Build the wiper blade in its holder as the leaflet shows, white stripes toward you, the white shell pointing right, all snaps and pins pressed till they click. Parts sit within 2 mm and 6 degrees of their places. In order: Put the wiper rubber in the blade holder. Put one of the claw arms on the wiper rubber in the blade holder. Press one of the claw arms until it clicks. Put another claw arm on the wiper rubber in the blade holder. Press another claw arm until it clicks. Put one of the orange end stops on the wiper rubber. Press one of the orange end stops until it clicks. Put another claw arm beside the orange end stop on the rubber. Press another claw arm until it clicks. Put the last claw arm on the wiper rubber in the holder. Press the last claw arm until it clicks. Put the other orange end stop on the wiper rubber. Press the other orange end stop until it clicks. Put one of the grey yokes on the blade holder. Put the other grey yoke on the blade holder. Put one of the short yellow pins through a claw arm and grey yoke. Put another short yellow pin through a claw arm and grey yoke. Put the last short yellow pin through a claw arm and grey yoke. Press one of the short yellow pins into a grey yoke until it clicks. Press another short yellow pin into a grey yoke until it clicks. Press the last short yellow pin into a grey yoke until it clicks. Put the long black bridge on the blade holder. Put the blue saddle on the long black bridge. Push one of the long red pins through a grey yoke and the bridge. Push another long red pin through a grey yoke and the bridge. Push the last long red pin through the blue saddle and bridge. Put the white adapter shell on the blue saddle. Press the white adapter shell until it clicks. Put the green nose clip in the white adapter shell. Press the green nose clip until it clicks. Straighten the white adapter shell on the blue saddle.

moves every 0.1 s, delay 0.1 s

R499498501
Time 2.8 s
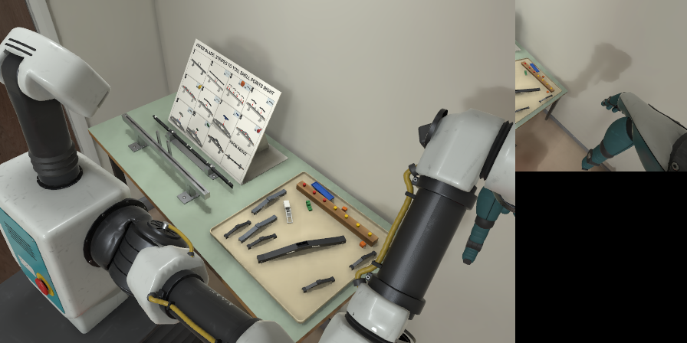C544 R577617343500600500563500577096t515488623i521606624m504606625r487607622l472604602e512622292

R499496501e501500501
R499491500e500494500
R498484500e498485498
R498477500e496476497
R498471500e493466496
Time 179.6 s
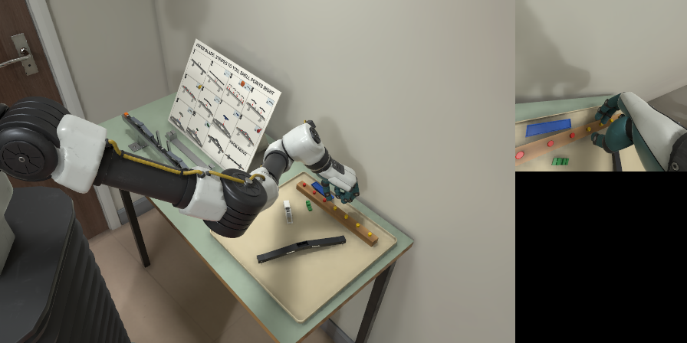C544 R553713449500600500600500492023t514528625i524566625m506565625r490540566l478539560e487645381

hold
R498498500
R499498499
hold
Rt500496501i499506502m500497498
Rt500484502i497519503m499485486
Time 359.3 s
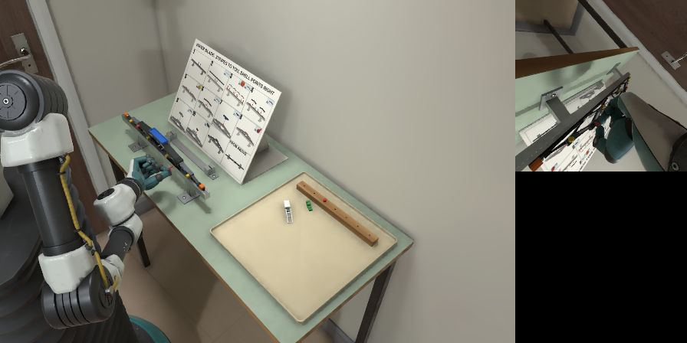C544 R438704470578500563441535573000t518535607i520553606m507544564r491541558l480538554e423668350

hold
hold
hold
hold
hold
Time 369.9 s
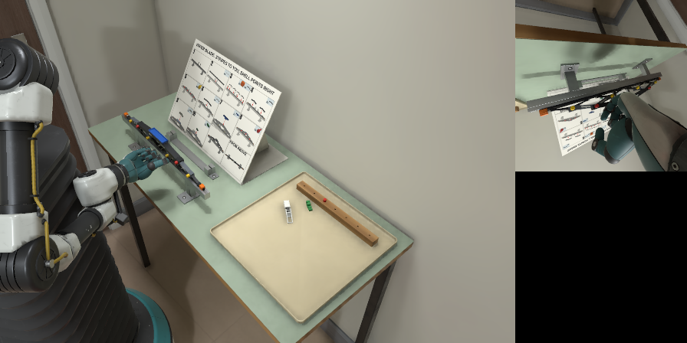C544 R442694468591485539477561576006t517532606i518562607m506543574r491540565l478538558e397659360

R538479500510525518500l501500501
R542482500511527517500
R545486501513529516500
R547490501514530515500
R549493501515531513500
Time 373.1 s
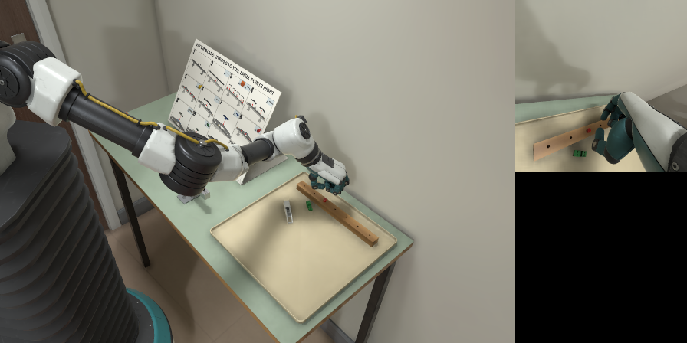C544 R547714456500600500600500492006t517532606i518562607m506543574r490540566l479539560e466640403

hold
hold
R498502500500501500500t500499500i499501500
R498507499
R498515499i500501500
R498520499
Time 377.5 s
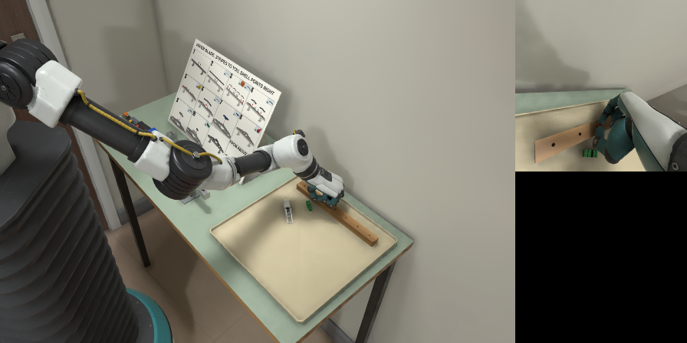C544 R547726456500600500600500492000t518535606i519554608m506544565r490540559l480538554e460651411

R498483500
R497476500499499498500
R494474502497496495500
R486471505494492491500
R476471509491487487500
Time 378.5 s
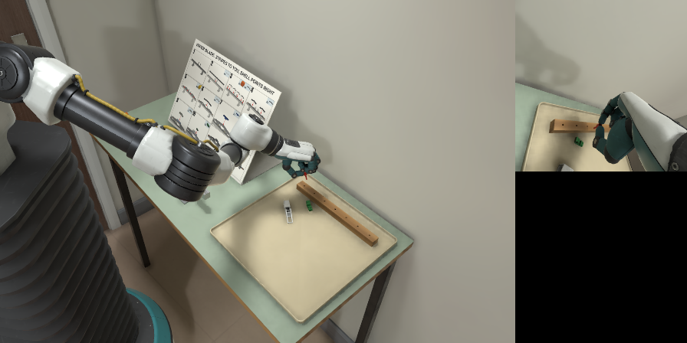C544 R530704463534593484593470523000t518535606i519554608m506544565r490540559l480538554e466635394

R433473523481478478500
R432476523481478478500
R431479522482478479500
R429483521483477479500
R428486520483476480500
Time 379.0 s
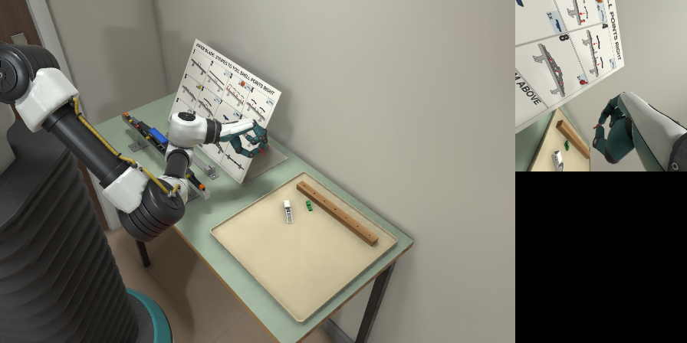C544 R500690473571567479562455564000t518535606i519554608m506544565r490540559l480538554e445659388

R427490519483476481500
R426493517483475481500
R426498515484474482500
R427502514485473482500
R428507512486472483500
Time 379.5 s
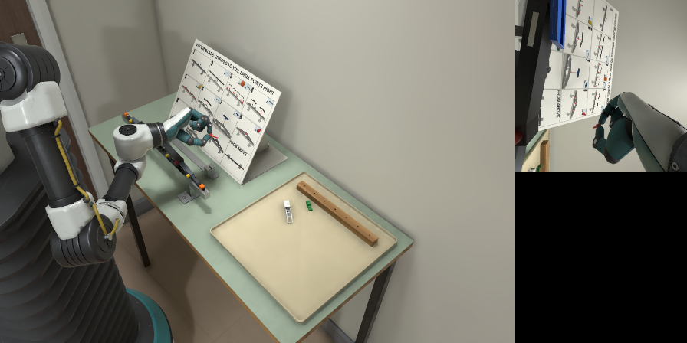C544 R466685482593537498516464592000t518535607i519553608m506544565r490540559l480538554e410674382

R431511510488471483500
R437515507490472485500
R443519506491473485500
R450523506492474486500
R458526506493475486500
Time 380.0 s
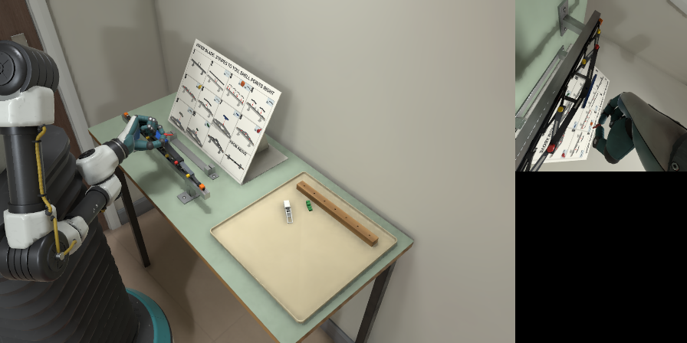C544 R434688487593513535467484593000t518535607i519553608m506544565r490540559l480538554e394668371

R470528507495478488500
R481527509497482490500
R492520510498488494500
R499512509
R501504506499497499500
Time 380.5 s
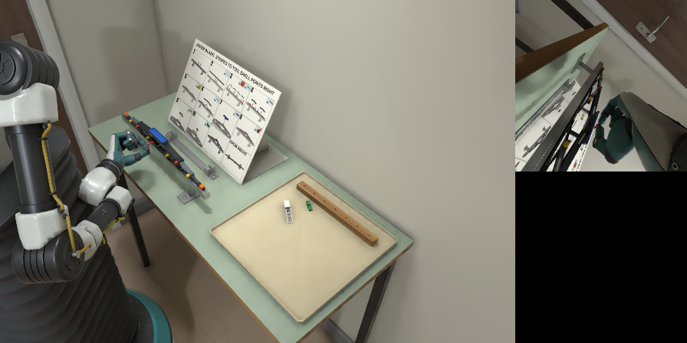C544 R420700491578500562438499578000t518535607i519553608m506544565r490540559l480538554e404667370

R500501503
hold
hold
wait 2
R499500502
R500500503
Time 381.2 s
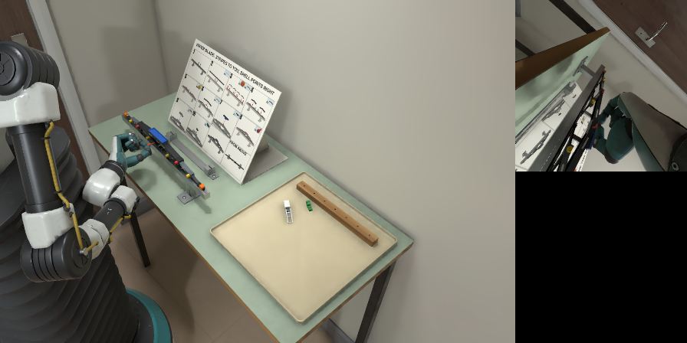C544 R421701492577500564436500577000t518535607i519553608m506544565r490540559l480538554e406667371

R500500503
hold
hold
R499498503501501499500
R499497505
R499497505
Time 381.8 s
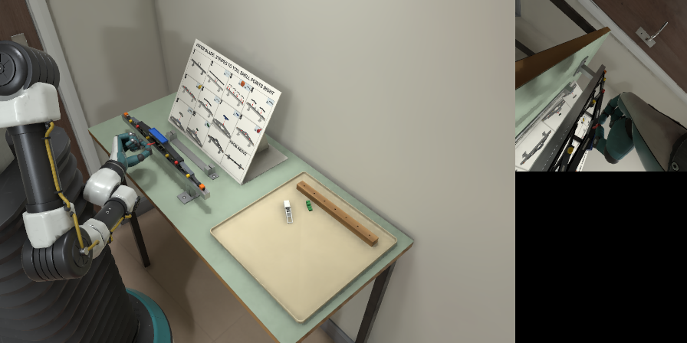C544 R421701493577499564436500577000t518535607i519553608m506544565r490540559l480538554e406668371

R500497504
R500498503
hold
hold
hold
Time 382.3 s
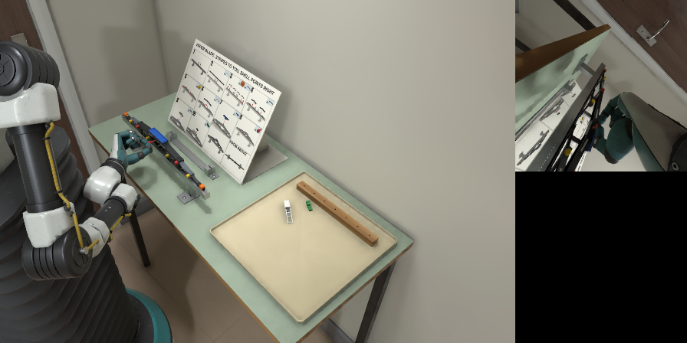C544 R421701494577499564436500577000t518535607i519553608m506544565r490540559l480538554e405669372

R499498501501500499500
R499498502501499499500
hold
R500499501
hold
hold
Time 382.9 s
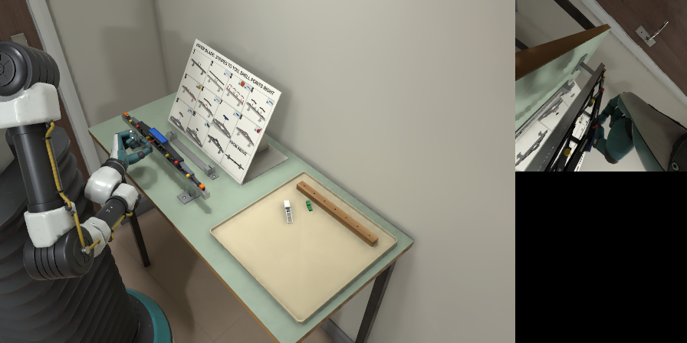C544 R421700494577497564436500577000t518535607i519553608m506544565r490540559l480538554e406669372

hold
R499498502
R500498503
R501497504499501500500
hold
R500498503
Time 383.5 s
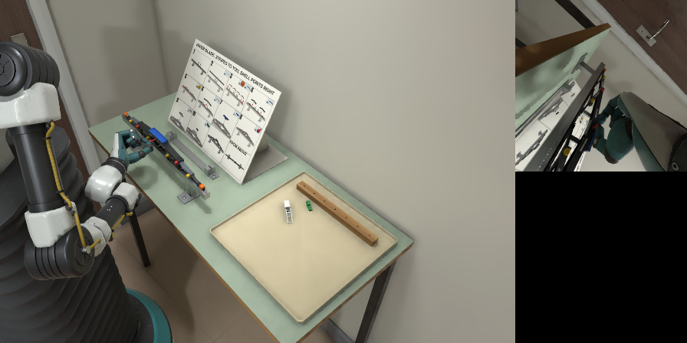C544 R422700495577498564436500577000t518535607i519553608m506544565r490540559l480538554e406669373

hold
R501499503
R502499504
R503499505
R503499505
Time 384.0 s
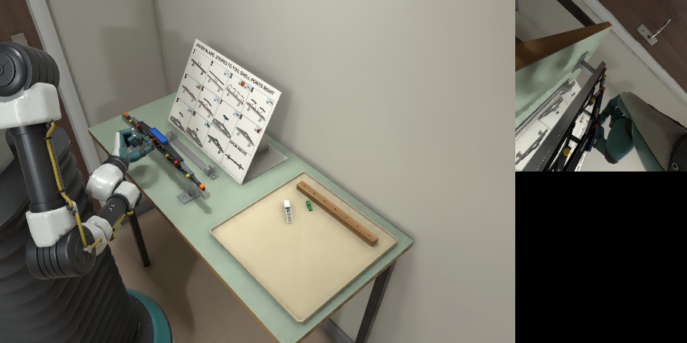C544 R422700496577498564436500577000t518535607i519553608m506544565r490540559l480538554e407669373

R503499504
R503499504
hold
hold
hold
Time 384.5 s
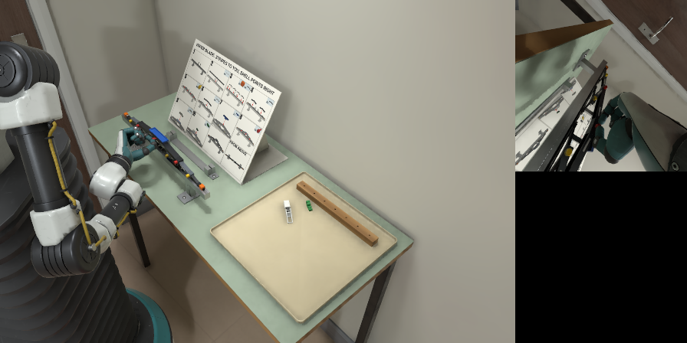C544 R424700497577498564436500577000t518535607i519553608m506544565r490540559l480538554e408670375

R501499502
R502499503
R503499504
R503499505
R503499505
R503499505
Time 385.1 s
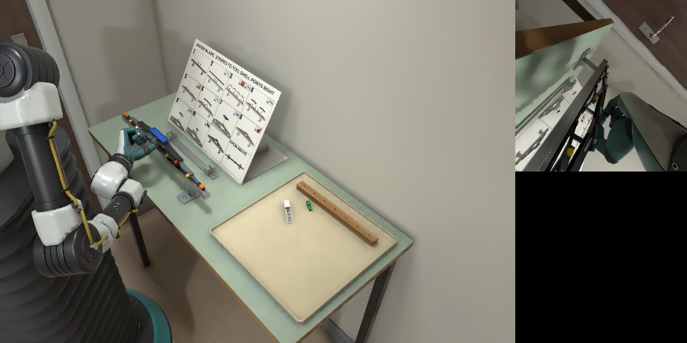C544 R425700498577498564436500577000t518534606i519553608m506544565r490540559l480538554e409670375

Rt501505498l500499500
Ri501495497
hold
hold
hold
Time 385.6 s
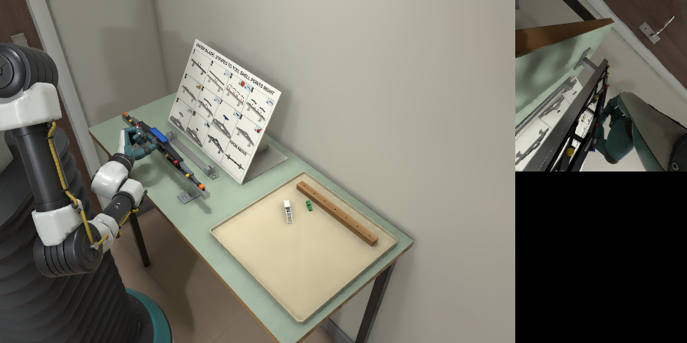C544 R425700498577498564436500577000t518535606i520554607m506544565r490540558l479537554e410670376

Rt500502499i500497499
R500499503t499500500i500499500
R499499501t500498500i500502500
R497499500t500495500i500504500
R495499498t500493502i499509500m500500502r500500502l500500501
R492498494t500497500m500500505r500499503l500501503
R491496487502503503500t500501500i499504500m500500506r500501504
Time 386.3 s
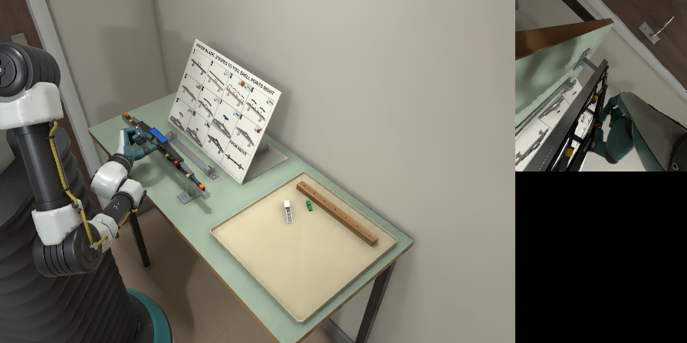C544 R424700498577498564436500577008t518529607i519560608m506544566r490540560l479537555e409670375

R493493482504506507500i499501500m500500506r500500504l501500502
R506488480507512513500t500502500m500500504r500501503l501500502
R522483482510518518500r500500502
R539482485511522522500m500500501r500500502l500501501
R550482488512523524500m500500501
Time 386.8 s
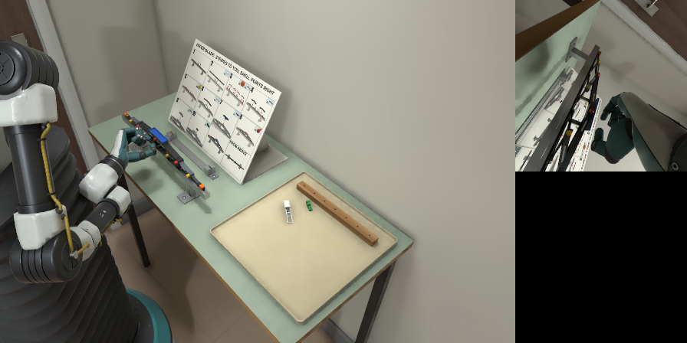C544 R428695488587508549453481586007t518531606i518562607m506543573r491540564l479538558e402667370

R558485491512523524500l500501501
R561487493512522522500
R564489494512523522500
R565491494512523522500
R568494496512523522500
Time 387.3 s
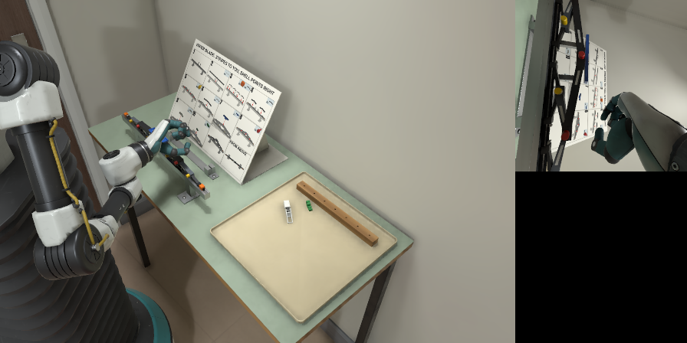C544 R458690482590537520500453588007t518531606i518562608m506543574r491540566l479539559e411668372

R571497496512523522500
R574500497512523523500
R574502497512523523500
R574504498512523523500
R574506498512523522500
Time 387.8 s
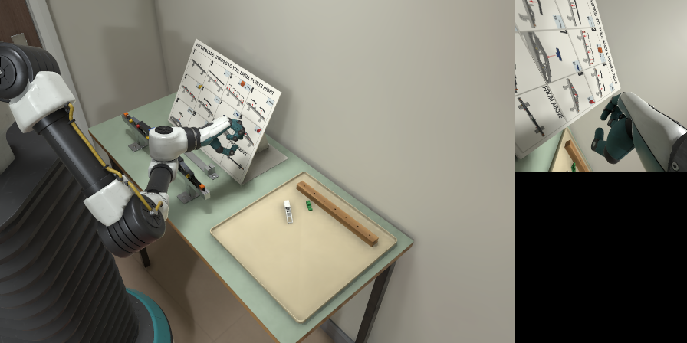C544 R492692479573568501550446568007t518531606i518562608m506543574r491540566l479539559e439660382

R574509498512523522500
R573511497512523523500
R568512498512523522500
R558511498511521520500
R542508499509516515500
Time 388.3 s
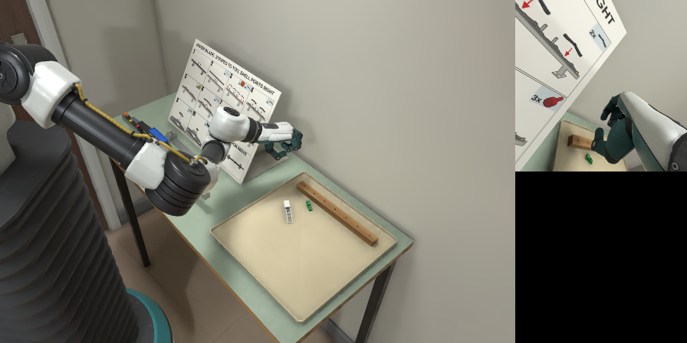C544 R525700477541591495587463533007t518531606i518562607m506543574r491540566l479539559e461644394

R525504499506510510500
R511501500
hold
hold
hold
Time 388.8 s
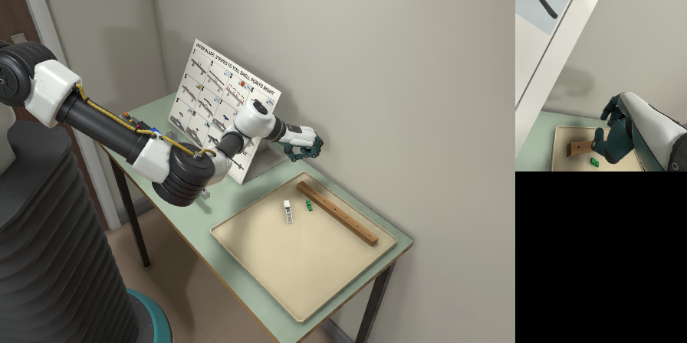C544 R534702476528596497594473520007t518531606i518562607m506543574r491540566l479539559e463645401

hold
hold
R499497500
hold
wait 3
B494499504
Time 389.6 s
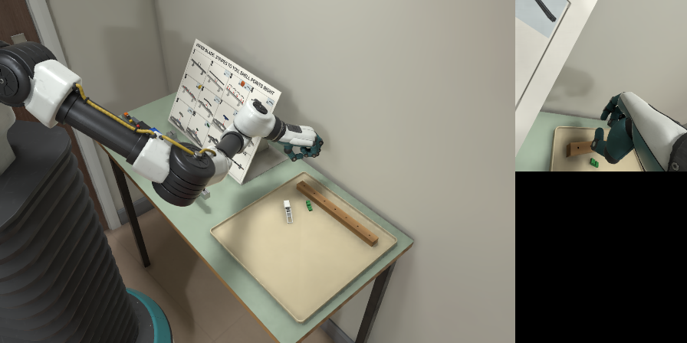C544 R534702476529596497594472520007t518531606i518562607m506543574r491540566l479539559e463645401

B484497510
B473495518
B463493524
B453491530
B448489533
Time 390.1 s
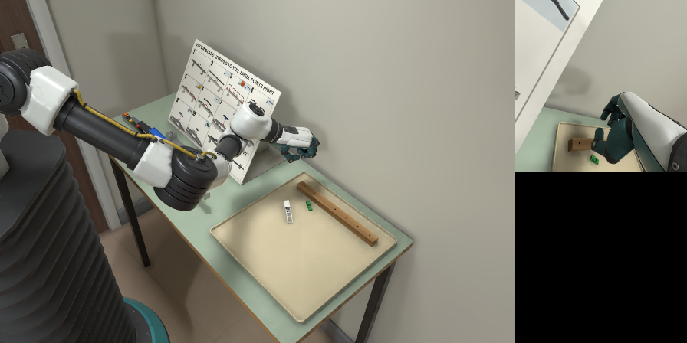C544 R531702475529596499593472525007t518531606i518562608m506543574r491540566l479539559e464644395

B444488536
B444488536
B445488536
B448489534
B454491530
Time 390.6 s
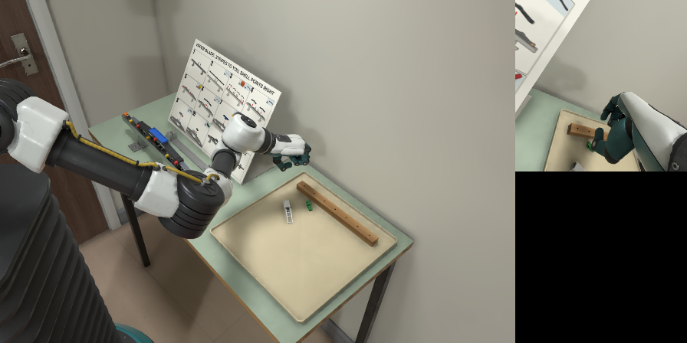C544 R525702468529596503589472537007t518531606i518562607m506543574r491540566l479539559e468645381

B464493523
B474495516
B485497510
hold
hold
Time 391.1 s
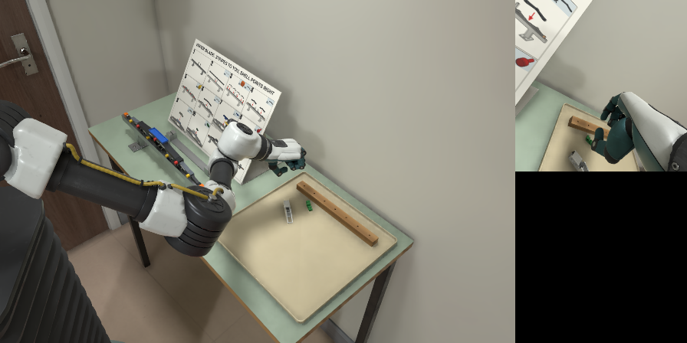C544 R522702464528596505586472543007t518531606i518562607m506543574r491540566l479539559e472646373

hold
hold
hold
hold
hold
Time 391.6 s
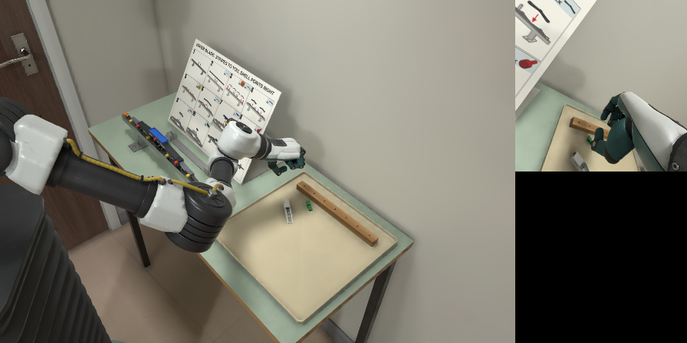C544 R522702464529596505586472543007t518531606i518562607m506543574r491540566l479539559e472645373

hold
hold
R498500498500503502500
R498502494500507506500
R497507488500513511500
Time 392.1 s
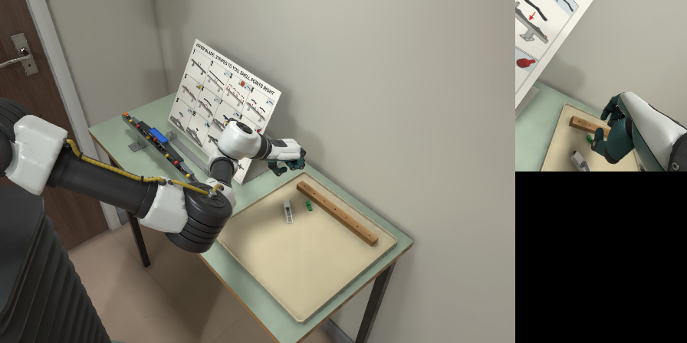C544 R522703464527596504587474541007t518531606i518562607m506543574r491540566l479539559e472645373

R497512483500517515500
R496518481500519517500
R497520483500517515500
R497517488500512511500
R498511493499507506500
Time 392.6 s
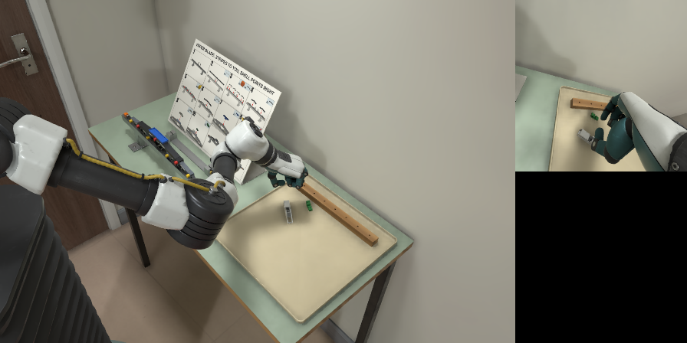C544 R520711456504600500599496515007t518531606i518562607m506543574r491540566l479539559e473644375

R498504498
hold
R499499500500500500500
hold
hold
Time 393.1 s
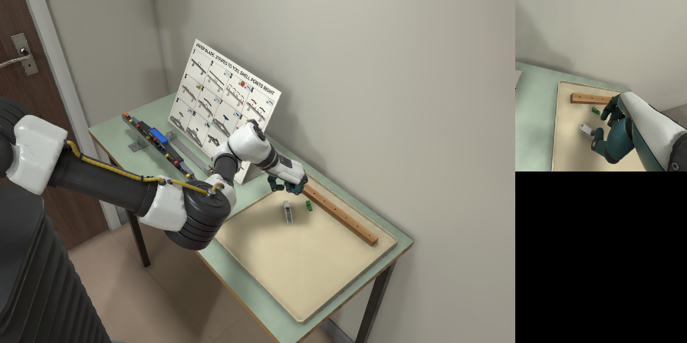C544 R520713455500600500599500511007t518531606i518562607m506543574r491540566l479539559e471646376

Rt500499502i499502503m500500501
Rt500493509i499510511m499501511
Rt500478517i499524517m498513534
Rt498465515i502535513m499542547
Rt500466506i506530504m501554536
Rt498479499m502547514
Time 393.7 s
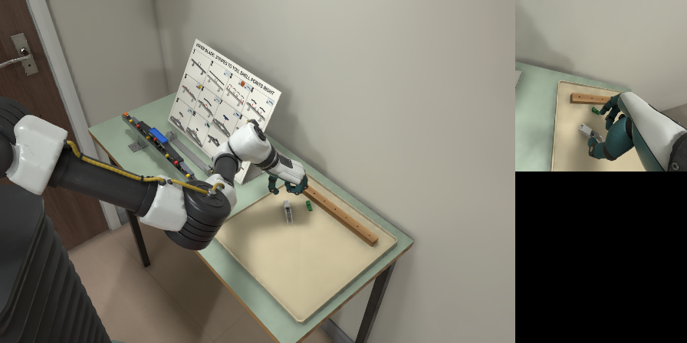C544 R520713455500600500599500511049t518509624i517589626m504557611r491540566l479539559e471646376

Rt498491498i504505498m501526501
hold
Ri501501500
Rm500501500
hold
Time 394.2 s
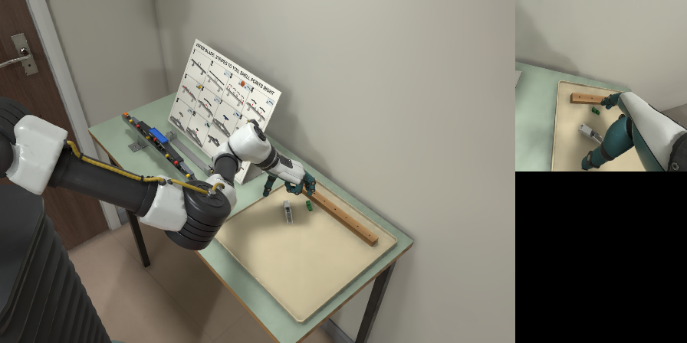C544 R520713455500600500599500511096t515488623i523605624m506606625r491540566l479539559e471646376

hold
hold
R499500499t500517501i500489501m500488500
R499503499
R499506499t500514501i500488500m500488500
R499509500t500513500i500489500m500488500
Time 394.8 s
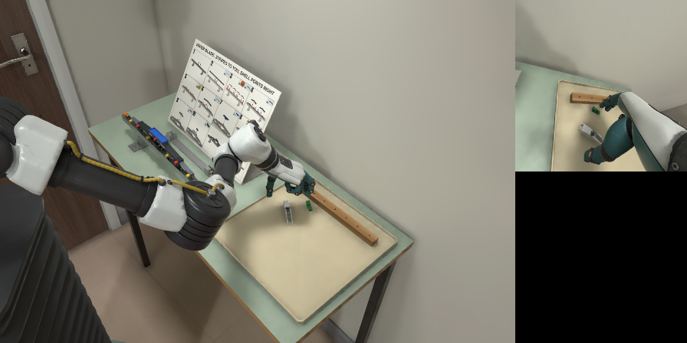C544 R520714455500600500599500511080t515501624i523596626m506597625r491540566l479539559e471647376

R499511500t500515500i500488500m500488500
R499512500t500513500i500488500m500488500
R499512500t500510500i500489500m500488500
R499512500t500509500i500488500m500488500
R499513500t500498500i500496500m500495500
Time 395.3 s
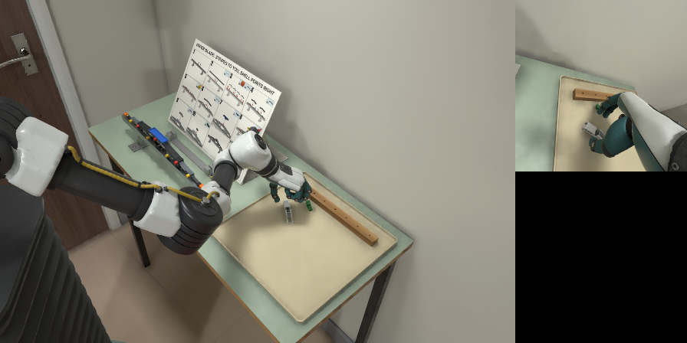C544 R520720455500600500599500511044t515520625i523578626m506579625r491540566l479539559e467652377

R499512500t501510498i500494499m500495499r500500499l500500499
R498510500t500503500i500496500m500495500r499500500l500500501
R498506500t501514497i499492499m500493498r500500499l500500499
Rt500498500i500498500m500498500r500500501l500500501
Rt501511497i500494498m500495498r500500499l500500499
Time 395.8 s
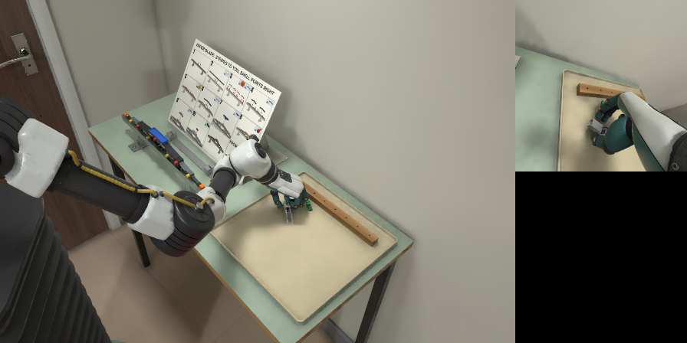C544 R520726455500600500599500511023t515529624i523567625m506568625r490540565l479539559e463657379

Rt499494501i501502500m500501501r500500501l500500501
Rt499494502
Rt499492502i500504501
Rt500503501i500498501m500496501
hold
